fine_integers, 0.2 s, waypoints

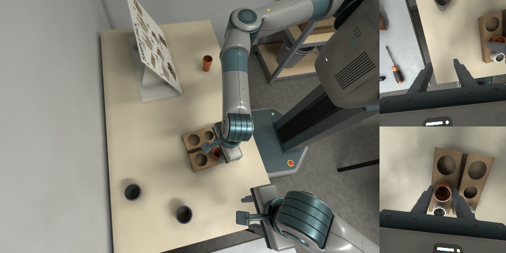R 583 197 67, 0 0 -100, 17 -99 0, 53. L 556 415 177, 0 0 -100, 3 -100 0, 61. Camera 765 365 779, -12 -38 -92, -99 15 6
58277,19672,6657,31279,2662,-59,5280,55610,41473,17674,31407,542,-72,6118

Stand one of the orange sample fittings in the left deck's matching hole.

58339,19557,7938,31280,2663,-57,6216,55620,41463,17673,31406,543,-71,6118
